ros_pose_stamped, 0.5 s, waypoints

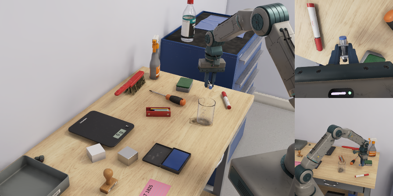R 648 79 75, 0 1 -100, 19 98 0, 17. Camera -600 745 821, 82 -25 -51, -27 -96 2
pose: {position: {x: 0.6476, y: 0.0790, z: 0.0753}, orientation: {x: -0.094, y: -0.996, z: -0.003, w: 0.002}}
gripper: {position: 0.0167}

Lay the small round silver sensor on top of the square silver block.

pose: {position: {x: 0.6226, y: 0.1131, z: 0.1295}, orientation: {x: -0.108, y: -0.994, z: 0.001, w: 0.002}}
gripper: {position: 0.0004}
